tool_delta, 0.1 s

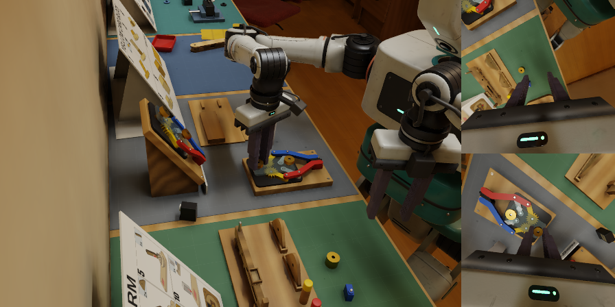R 96 643 757, 0 100 0, -78 0 -63, 24. L 311 542 510, 0 100 0, 100 0 -5, 50. Base. Camera 700, 3 64 77, 100 -5 0

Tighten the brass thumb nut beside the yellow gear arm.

R500500500500500500515 B500500500
